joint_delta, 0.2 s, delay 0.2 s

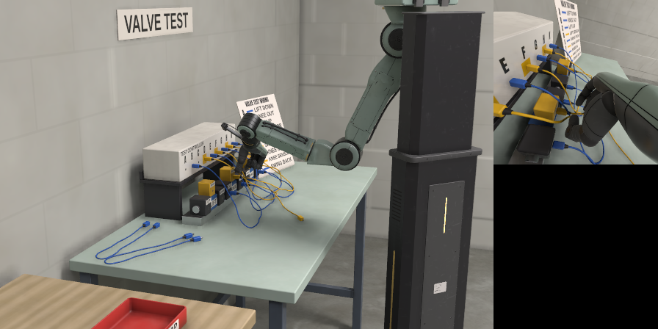R joints -51 17 93 -42 -97 103, 548 339 126, 31 22 -93, 58 -82 1, 13, tips 22 33 129, 23 78 130, 8 53 89, -14 48 80. Torso joints 733. Base. Camera -1643 1250 748, 89 -38 -24, -39 -92 -1

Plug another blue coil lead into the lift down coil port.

R492488532499488483499t500501500i500500500m500499500r500500500 B500500500
